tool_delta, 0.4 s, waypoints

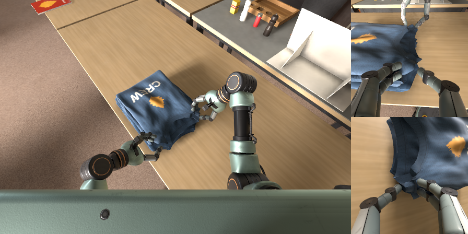R 102 609 372, -46 89 9, -58 -37 72, 32, tips 0 -25 146, 12 24 147, -12 24 147. L -77 607 228, 61 59 54, 63 6 -78, 31, tips 0 25 146, 12 -23 147, -12 -23 147. Base. Head 0 60. Camera 1482, 0 87 50, 100 0 0

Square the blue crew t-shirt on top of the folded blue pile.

R501501492499499500506t500497500i500504500m500503500 L505500493499499499507t500504500i500496500m500496500 B500500500 E500500
